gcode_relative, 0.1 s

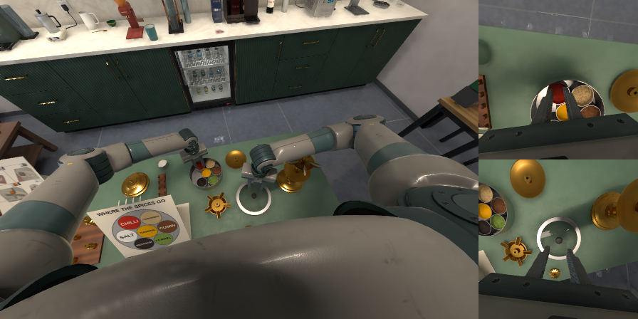R 357 -143 169, 0 0 -100, -41 -91 0, 44. L 590 118 43, 0 -1 -100, 27 -96 1, 27. Base. Head -12 60. Camera 121 -15 865, 49 -10 -87, -21 -98 0

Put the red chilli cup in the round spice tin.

T2 G91 G1 X0.0 Y0.0 Z0.0 A0.0 B0.0 C0.0 S14.6
